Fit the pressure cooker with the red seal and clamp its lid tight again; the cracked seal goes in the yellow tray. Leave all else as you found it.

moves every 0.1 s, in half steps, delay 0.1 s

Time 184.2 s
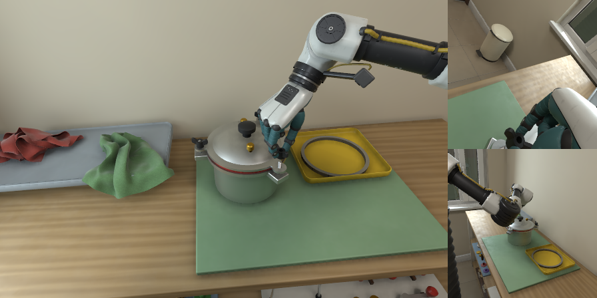C538 R523591359499600500416499446004t516534623i516561625m507545563r490543556l478542551e604542327

hold
R500498498
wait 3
R500502500
R502506502
R503510503
R503510503
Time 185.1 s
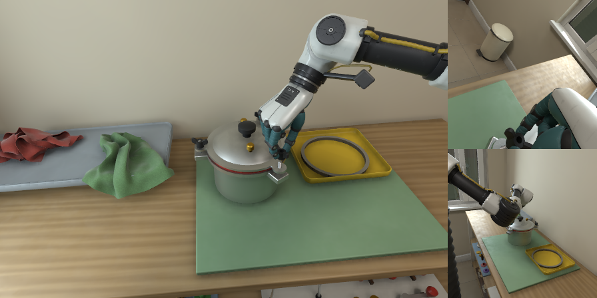C538 R523592360500600500416499446004t516534623i516561625m507545563r490543556l478542551e604542326

R502510500500496500500
R500510500500492500500
R498508500500482500500
R498506500502472500500
R496504499502466500500
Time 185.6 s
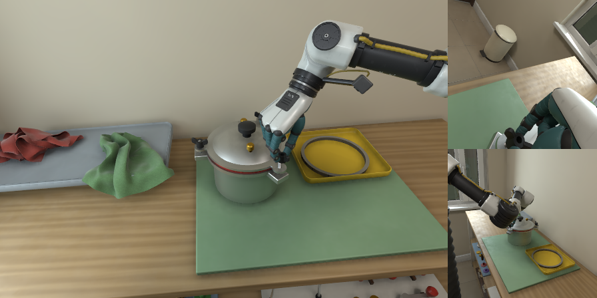C538 R524595361499600500422499438004t516534623i516561625m507545563r490543556l478542551e600546325

R497504497500466498500i501488496
R498504498500476498500t501512497i502487496
hold
Ri502488496
Rt500513496
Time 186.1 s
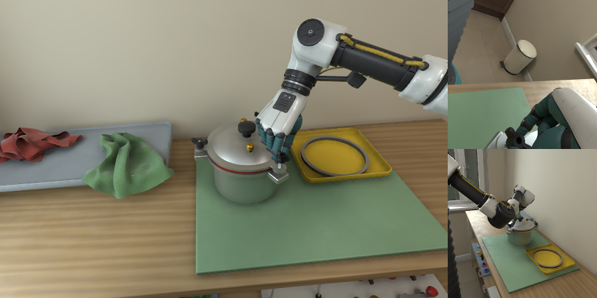C538 R523595361500600500433500426005t517533624i516560625m507545563r490543556l478542551e593549325

hold
R500500500500508500500
R500494500500522500500
R500486498500536500500
R500480498500542500500
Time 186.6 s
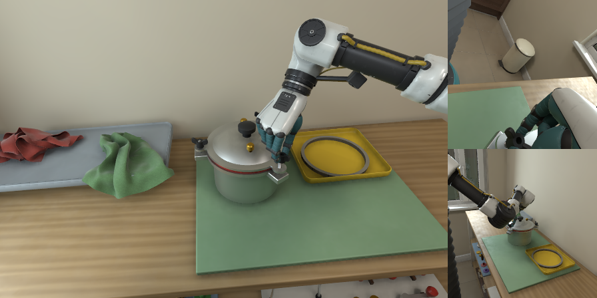C538 R523595361500600500427500431004t516533624i516560625m507545563r490543556l478542551e598546326

R500480498500534500500
hold
R499494496
hold
hold
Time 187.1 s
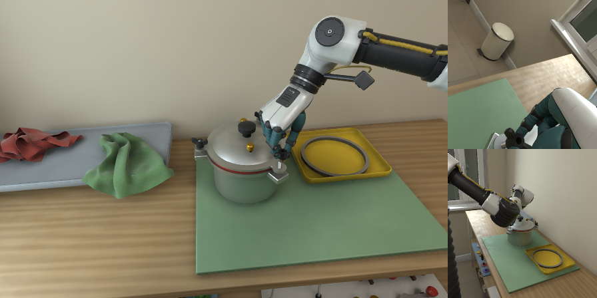C538 R523592361500600500416500446004t516533624i516560625m507545563r490543556l478542551e604542326

R498502500
R497506497
R497508497500498500500
R497508497500494500500
R498506498500482500500
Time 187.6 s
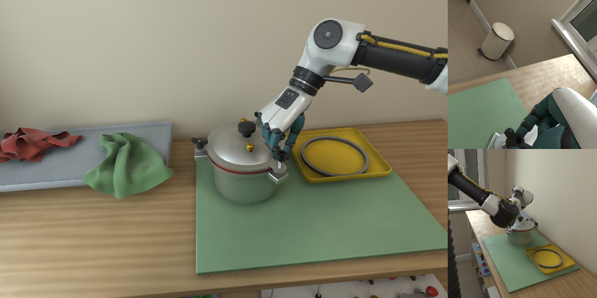C538 R523594361500600500417500444004t516533624i516560625m507545563r490543556l478542551e602544326

R498504500500472500500
R498504500500464500500
R498504500500466500500
R498502498500476500500
R500502498
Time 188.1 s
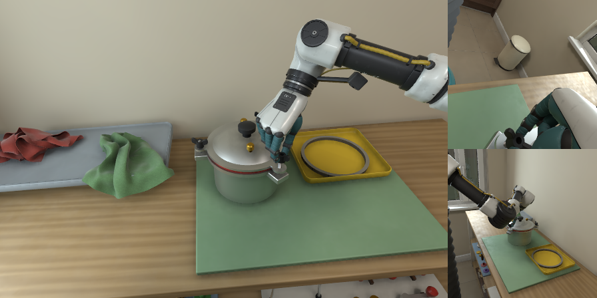C538 R523595361499600500431499427004t516533624i516560625m507545563r490543556l478542551e593548325

hold
Rt499513496
hold
R500498498500508498500
R500492498500522498500
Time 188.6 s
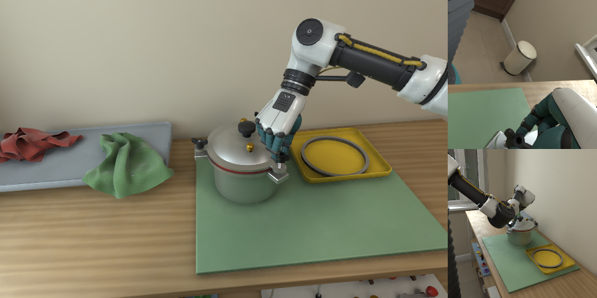C538 R523595361499600500433499426004t515533624i516560625m507545563r490543556l478542551e593548325

R500486500500536498500
R500480500500540500500t502510497i502490497
R498482498500534500500t502506499i501495499
R499488496t502504499i500496499m500500501r499500501
Rl501499501
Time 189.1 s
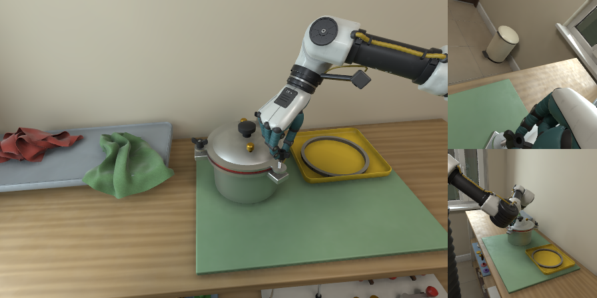C538 R523593361500600500417500445005t514533624i516561625m507545563r490543556l478542551e602543326

Rm500500502r500499502
Ri501496499
hold
R501502494
R502506492i501495499m500499501l500500501
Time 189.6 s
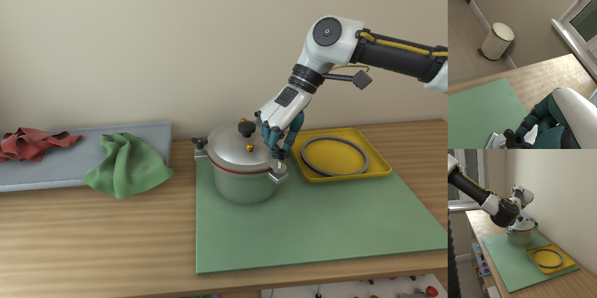C538 R523592361500600500416500446005t515533624i516561625m507545564r490542558l479541552e603543326

R500510490502498500500
R499508494502494500500
R499506496500482500500
R498504498500472500500
R497504497500464500500r500500501
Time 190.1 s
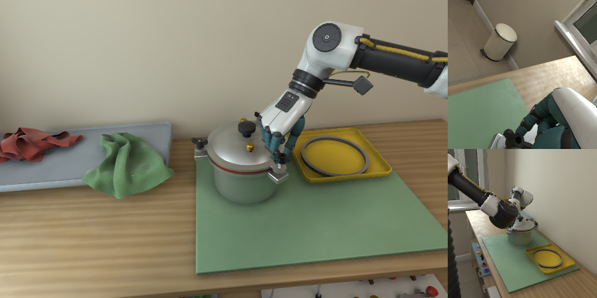C538 R523595360500600500422500438004t515533624i516561625m507544565r490542558l478541553e600546325

R498504498500466500500m500500501
R498502498500476500500t501506499i500494498
Rt501505499i500495498
R500498498
Rt501504499i500496499l500500501
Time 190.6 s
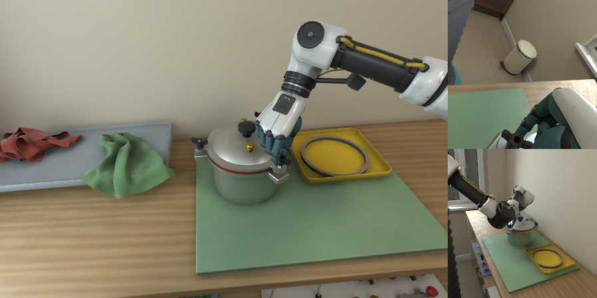C538 R523596360499600500433500426004t515533624i516561625m507544566r490542559l478541553e594549325

Rt501505499
R498500498i501494499
R498508498l501500500
R498510498
R498508498
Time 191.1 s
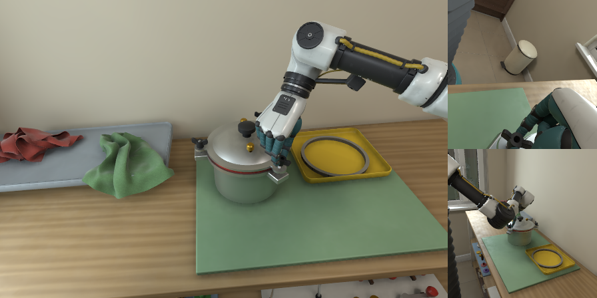C538 R523597360499600500433500426004t515533624i516561625m507544566r490542559l479541554e593550324

Rt501502499i500497499
Rt501500500i500501500l499500500
Rt501498500i500502500
Rt501496500i500504500
Rt501490500i500510500m500500502r500499502l501500501
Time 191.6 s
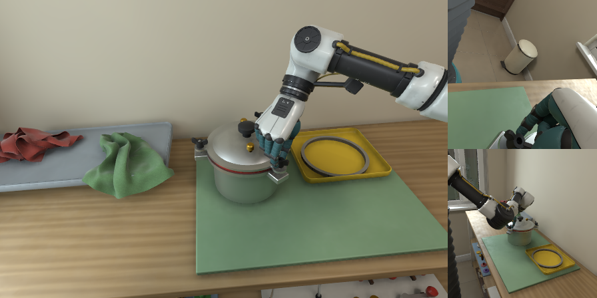C538 R523598360500600500433500426007t514531624i515563625m507544566r490542559l478541554e593550324

Rt501481500i500518500r500498503l501498503
Rt500485500i500515500r500498504l501499504
Rt500491500i500508500m499500506r500498503l500499504
Rr500500502l500500502
Rr500500502l500500502
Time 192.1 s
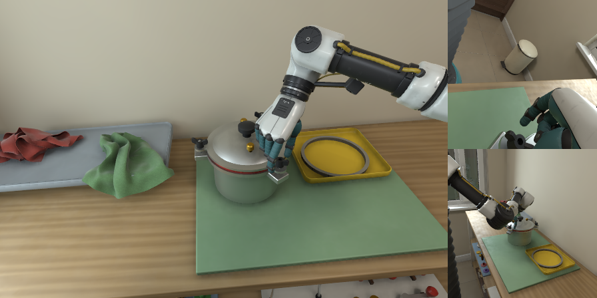C538 R523598360500600500433500426033t515513624i515580626m506544571r490539563l478539558e593550324

Rm500500502
Rr500500502
R502494500
R509488506
R511486517
R506490530
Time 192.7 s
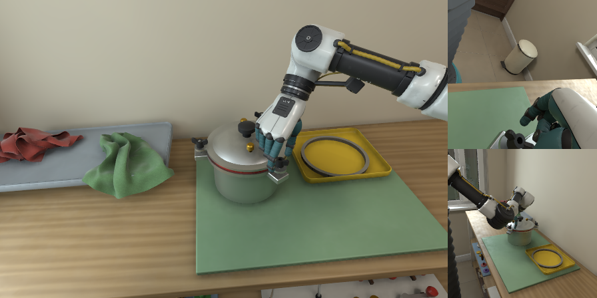C538 R524597361500600500433500426034t515513624i515580626m506544574r490540566l478539560e594549325

R502496537
R508500539
R518500529
R530496521
R538496506
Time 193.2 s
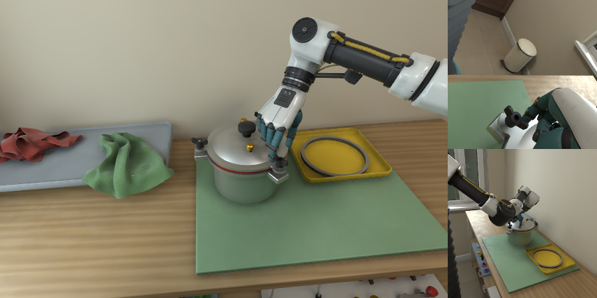C538 R526597369499600500433499426035t515513624i515582626m506544574r490540566l478539560e590547328

R543498491
R539502474i501497500
R531502462i502498500
R516498458
R499498461
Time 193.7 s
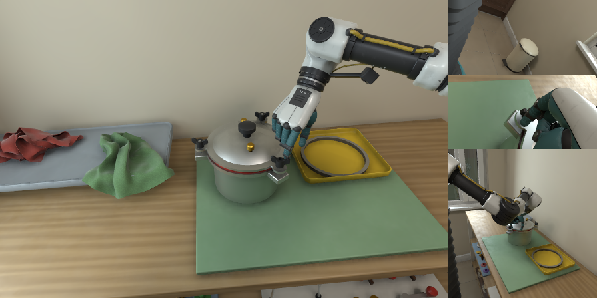C538 R534597366500600500433500426033t515513624i515579625m506544574r490540566l478539560e602541328

R481498467i500501500
R467498474i500502500
R460496487i500503500
R459496501
R465496517i499503500
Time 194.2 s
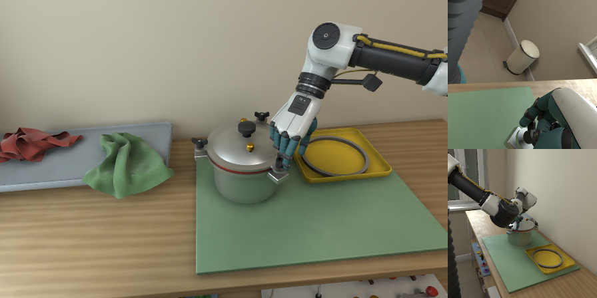C538 R528597361500600500433500426033t515513624i516579625m506544574r490540566l478539560e598546326

R473494527
R486494536
R500496537
R515498532
R529498525
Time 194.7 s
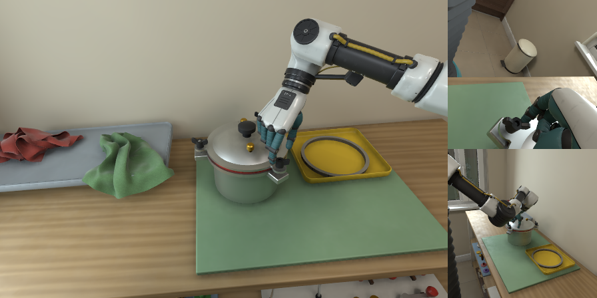C538 R525597367499600500433499426035t515513624i515583625m506544574r490540566l478539560e589548327

R538498513i500497500
R541498499i500496500
R535496481i501495500
R528496467
R514496458i501497500
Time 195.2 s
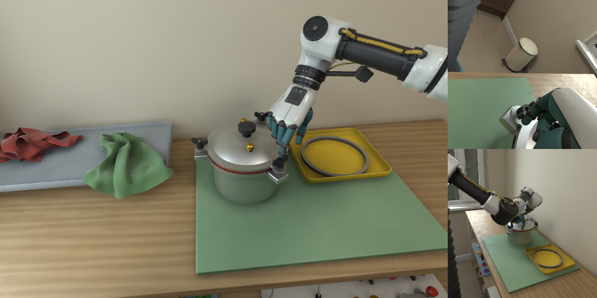C538 R533597369500600500433500426034t515513624i514580625m506544574r490540566l478539560e599543328

R498498454i501499500
R482496461
R470494471i501501500
R460496485i500502500
R457498500i500503500
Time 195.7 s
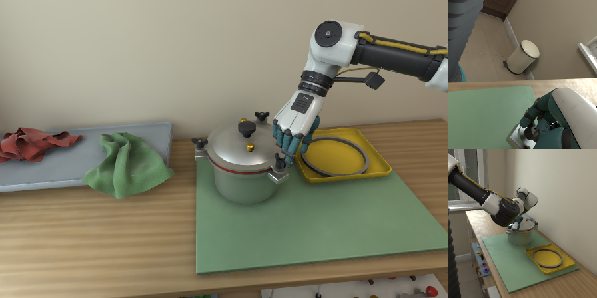C538 R531596361500600500433500426032t515513624i516577625m506544574r490540566l478539560e601544326

R461498518
R471500528i500503500
R486500534i499503500
R502498537
R517496533i499501500
